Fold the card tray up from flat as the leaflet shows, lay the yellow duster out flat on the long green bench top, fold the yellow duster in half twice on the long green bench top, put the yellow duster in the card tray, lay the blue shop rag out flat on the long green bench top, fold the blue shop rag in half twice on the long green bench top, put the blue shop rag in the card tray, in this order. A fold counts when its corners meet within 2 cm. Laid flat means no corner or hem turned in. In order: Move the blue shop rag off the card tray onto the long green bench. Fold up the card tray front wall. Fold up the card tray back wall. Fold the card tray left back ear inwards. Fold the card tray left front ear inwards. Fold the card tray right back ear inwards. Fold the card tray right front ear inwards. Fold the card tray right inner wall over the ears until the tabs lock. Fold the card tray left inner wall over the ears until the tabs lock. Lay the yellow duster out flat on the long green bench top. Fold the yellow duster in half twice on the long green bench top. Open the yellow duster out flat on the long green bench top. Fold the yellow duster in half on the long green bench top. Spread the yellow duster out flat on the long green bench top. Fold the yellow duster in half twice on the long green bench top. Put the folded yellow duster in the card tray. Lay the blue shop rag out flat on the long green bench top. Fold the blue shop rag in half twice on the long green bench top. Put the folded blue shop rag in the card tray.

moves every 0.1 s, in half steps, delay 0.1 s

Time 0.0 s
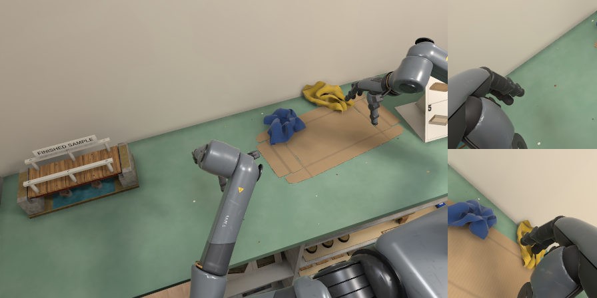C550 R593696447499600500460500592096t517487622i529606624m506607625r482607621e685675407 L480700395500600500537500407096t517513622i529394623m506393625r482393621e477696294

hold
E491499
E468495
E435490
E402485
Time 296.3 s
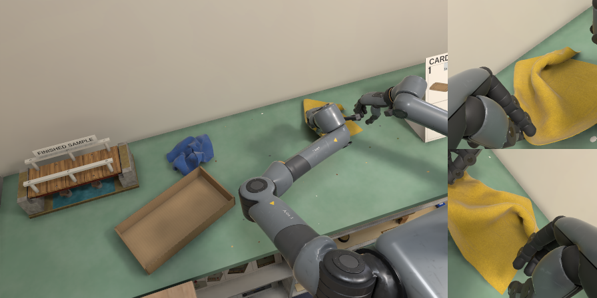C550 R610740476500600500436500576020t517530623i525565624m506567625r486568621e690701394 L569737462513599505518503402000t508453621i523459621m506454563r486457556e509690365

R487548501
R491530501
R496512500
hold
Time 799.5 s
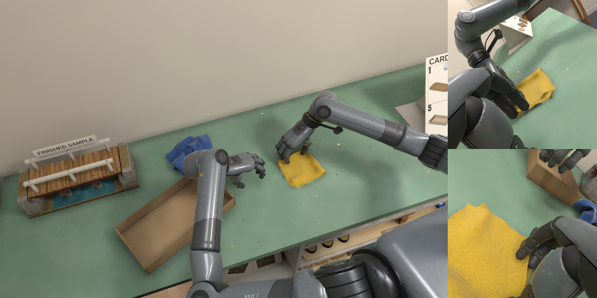C550 R545750446500600500410500457050t516512623i527580625m506579625r485578621e639706409 L504730409523597512414526456050t517487624i527420625m506420624r484420621e479703308

Rt501507500i500497500m500498500r500495500
R500498500t501513499i500494499m500497499
R501484498498502499500t501516498i499492499m500496499
R502470496500508500500t500510498m500496499r500497500
R500464489500520500500t499492501i500504501m500502501r500505500
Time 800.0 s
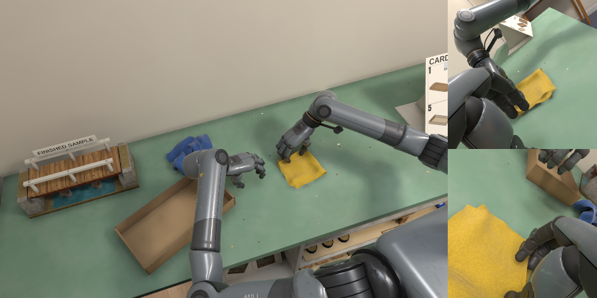C550 R545749446500600500409500458035t517523623i526575624m506576624r485574621e639706409 L504730409523597512414526456050t517487624i527420625m506420624r484420621e479703308

R499468482500530500500m500504501
R501508503500492500500
hold
hold
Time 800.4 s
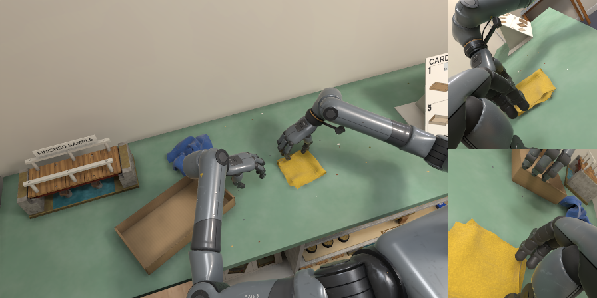C550 R546744445500600500406500465045t516517624i526578625m506578625r485578621e642706409 L505730409523597512414526456050t517487624i527420625m506420624r484420621e479703308

hold
hold
hold
Rt500495501i500506501m500493497r500498499
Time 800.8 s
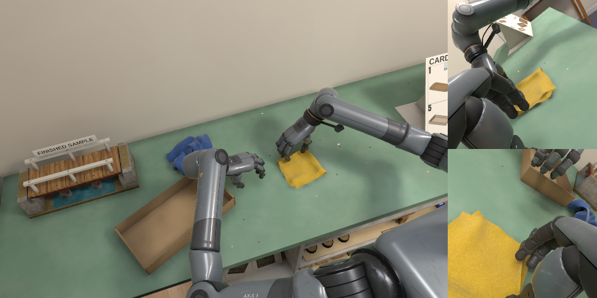C550 R545746446500600500408500461046t516515624i526578625m506579625r485579621e641705409 L504730409523597512414526456050t517487624i527420625m506420624r484420621e479703308

Rt500486501i501515501m500479486r501483492
Rt501481500i502519500m500468467r502467475
Rt501481499i502518499m500473460r502465458
Rt501485497m500486469r501480456
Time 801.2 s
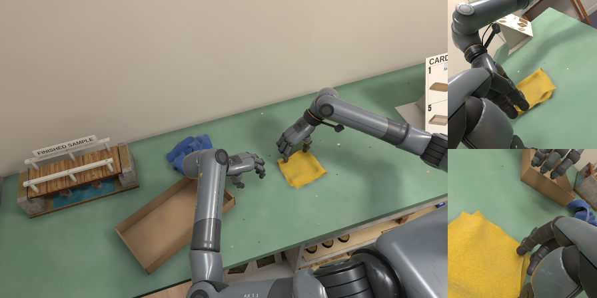C550 R545746446500600500408500461054t516503625i528592626m506557610r486561612e641705409 L504730409523597512414526456050t517487624i527420625m506420624r484420621e479703308

Rt500490497i501508498m500497486r500494471
Rm500499494r500499490
Rt500497499m500500495r500500496
Rt500499500
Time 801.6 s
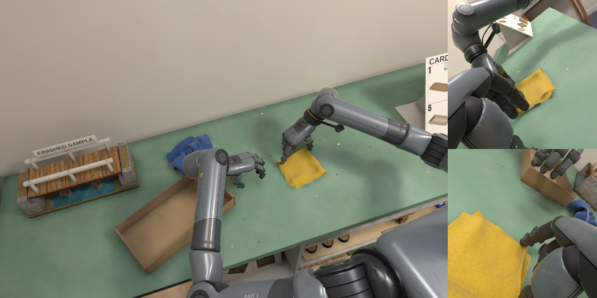C550 R545746446500600500408500461069t517488622i529605624m506544579r487540569e641705409 L504730409523597512414526456050t517487624i527420625m506420624r484420621e479703308

hold
hold
hold
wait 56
R500492496500508500500t500512502i499490501
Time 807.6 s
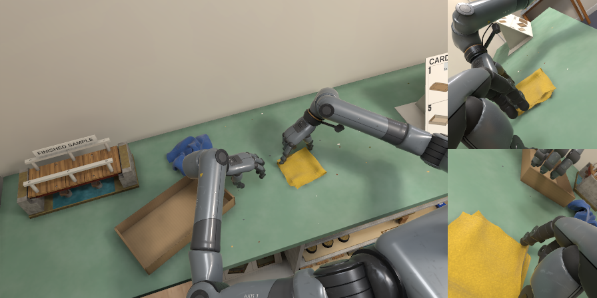C550 R545746446500600500408500461071t517487622i529606624m506544575r487540567e641705409 L504730409523597512414526456050t517487624i527420625m506420624r484420621e479703308

R500484489500518500500t500518502i499485501
R501478483500528500500t500517502i499485501
R498474480500532500500t500513500i499488500
R497480475500534500500t500512500i499487500
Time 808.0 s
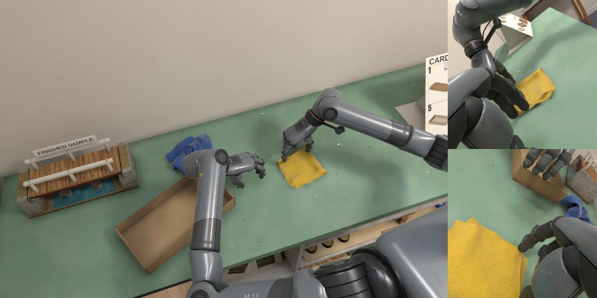C550 R545743444500600500404500473048t517502624i528592625m506544575r487540567e644707408 L504730409523597512414526456050t517487624i527420625m506420624r484420621e479703308

R496486472500536500500t500513500i499488500
R494494472500536500500t500513500i499488500
R494498472500536500500i499488500
R494500472500536500500t500507500i499489500
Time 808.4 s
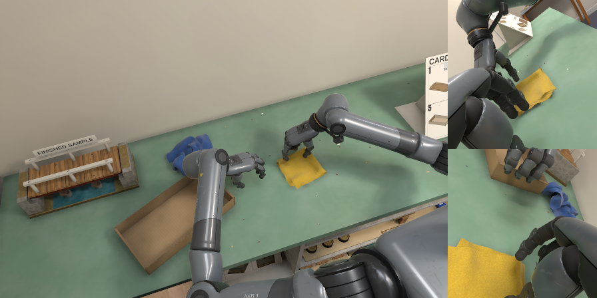C550 R545740438500600500400500499027t517517624i526577625m506544575r487540567e649711406 L504730409523597512414526456050t517487624i527420625m506420624r484420621e479703308

R495500470500536500500t500507500i500495500
R495502470500536500500t500503500i500496500
R494502472500536500500t500504500
R496500472500536500500t500503499i499494499m500500499r500500499
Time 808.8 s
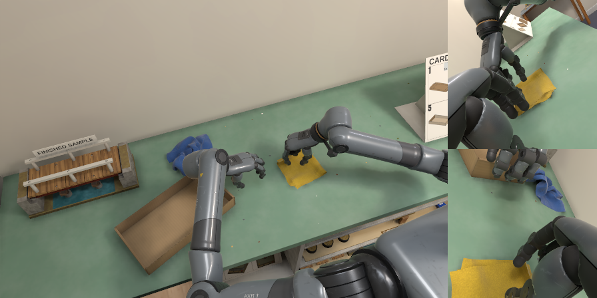C550 R544740432500600500403500526014t517525624i525567625m506544575r487540567e650716402 L504730409523597512414526456050t517487624i527420625m506420624r484420621e479703308

R495500470500534500500t500502500i500499500m500500499r500499500
R496504472500534500500m500501500
R495508474500536500500m500500501
R497512477500536500500
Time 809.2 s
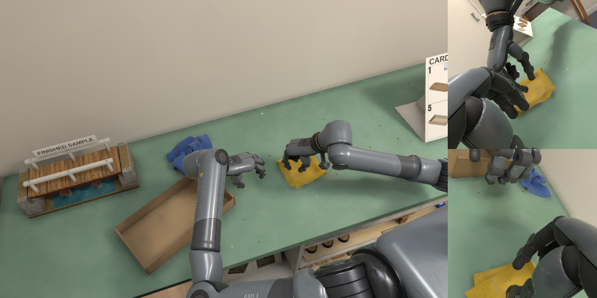C550 R543740426500600499414500550010t517527624i525564625m506544574r487540567e648720397 L504730409523597512414526456050t517487624i527420625m506420624r484420621e479703308

R497516477501534498500i500501500r500501500
R499518482501532498500
R498516484500530500500
R497512486500524500500
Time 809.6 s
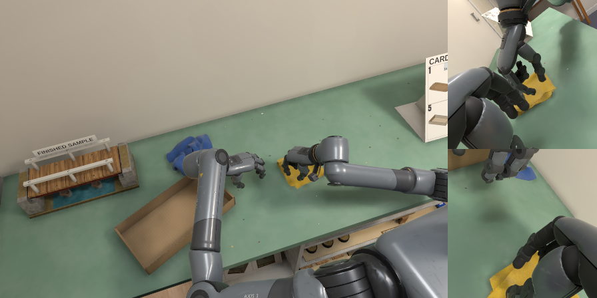C550 R543743421500600500430500571011t517527624i525566625m506544575r487540567e644725393 L504730409523597512414526456050t517487624i527420625m506420624r484420621e479703308

R500508489500516500500
R500504496
hold
R500500500
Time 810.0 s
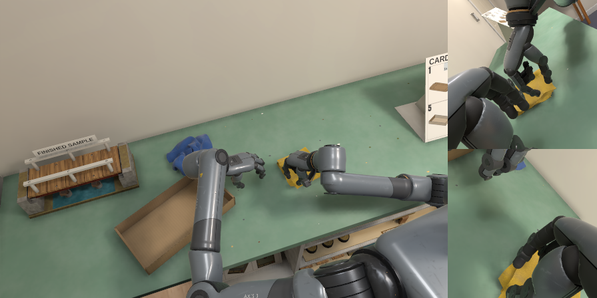C550 R542745419499600499439500579011t517527624i525566625m506544575r487541567e642727390 L504730409523597512414526456050t517487624i527420625m506420624r484420621e479703308

hold
hold
R500506500
R498512499
R499516497
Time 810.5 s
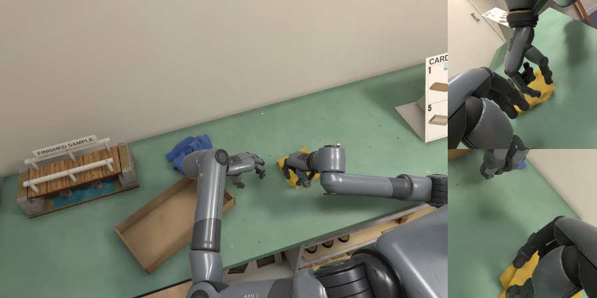C550 R542746419499600500439500579011t517527624i525566625m506544575r487541567e642727390 L504730409523597512414526456050t517487624i527420625m506420624r484420621e479703308

R499514497
R498508499
hold
hold
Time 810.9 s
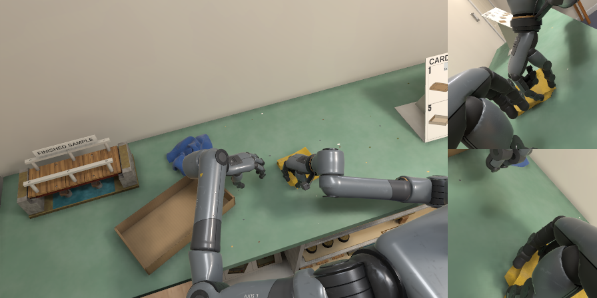C550 R542748418499600500439500579011t517527624i525566625m506544575r487541567e642727389 L504730409523597512414526456050t517487624i527420625m506420624r484420621e479703308

hold
R500504500
R500510500
R501514498
R503514499
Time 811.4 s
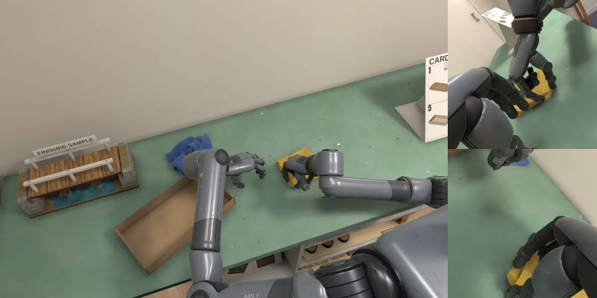C550 R542750418499600500439500579011t517527624i525566625m506544575r487541567e642728389 L504730409523597512414526456050t517487624i527420625m506420624r484420621e479703308

R502512501
hold
R500510500499502497500
R500508500
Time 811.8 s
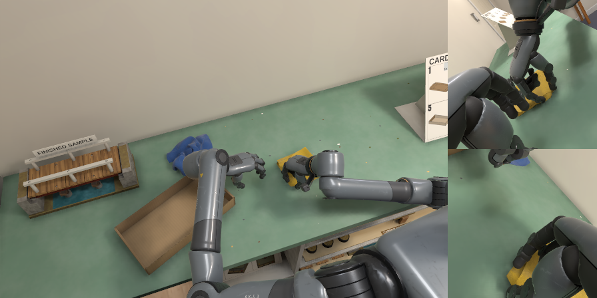C550 R542750418499600500439499579011t517527624i525566625m506544575r487541567e643728389 L505730409522597512414526456050t517487624i527420625m506420624r484420621e479703308

hold
Rt500500499
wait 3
R503506499
Ri500499500m500500499
R503506499500500500500t500504500i499495499m500500498r500500499
Rt500508499i499491498m500500497r500500497
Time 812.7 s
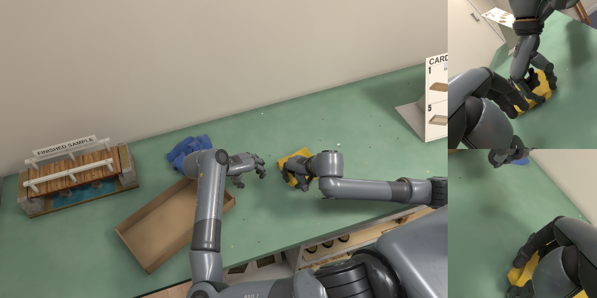C550 R542750418499600500440500580011t517527623i525566625m506544575r487541567e642728389 L504730409523597512414526456050t517487624i527420625m506420624r484420621e479703308

Rt501510498i499490497m500500497
R500506500t501506499i500494499m500500497r500500497
Rt500501500i500499500m500500497r500500497
Rt500498501i500502501m500500497r500500497
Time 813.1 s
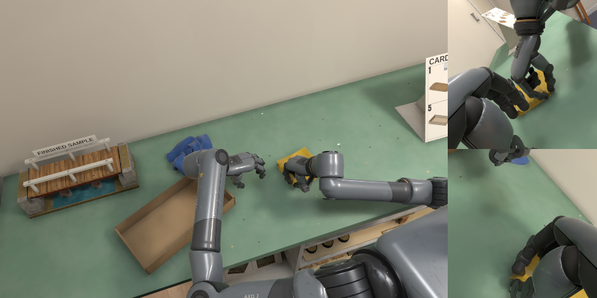C550 R542750418499600500440499580000t517536622i524556622m506544572r487541564e643728388 L504730409523597512414526456050t517487624i527420625m506420624r484420621e479703308

Ri500503501m500500497r500500497
Rt499497501r500501498
Ri500503501m500500501r500501500
Rr500500502
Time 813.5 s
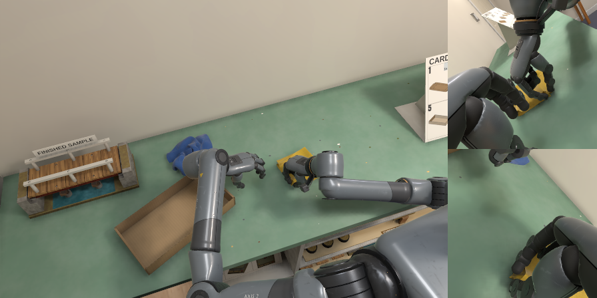C550 R542750418499600500440499580000t517535622i524557623m506544568r487541560e642728388 L504730409523597512414526456050t517487624i527420625m506420624r484420621e479703308

R502498501t500501500i500499500m500500502
R504494502502498501500t501505499i500495499m500500499r500500501
R505488504504496502500t501508498i499492498m500500497r500501498
R507482505504494502500t500496502i501505502m500500505r500499505
R508476506503494503500t499493502r500499505
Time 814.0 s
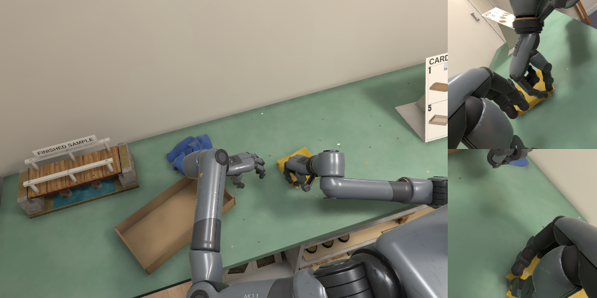C550 R542749419499600501439498579000t518538622i524553622m506544569r487541562e643728389 L504730409523597512414526456050t517487624i527420625m506420624r484420621e479703308

R499506497500502500500
hold
hold
hold
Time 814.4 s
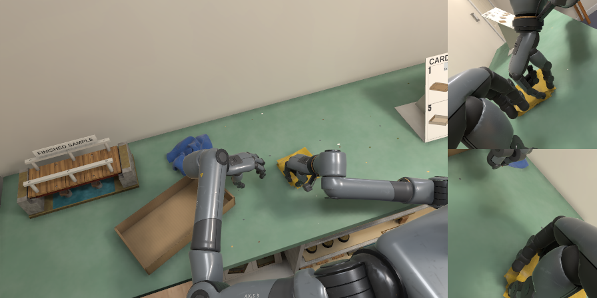C550 R542749419498600502438498579004t517532624i525561625m506544575r487540567e644728389 L504730409523597512414526456050t517487624i527420625m506420624r484420621e479703308

hold
R503494503500498500500
R505490504
R507486505501496503500
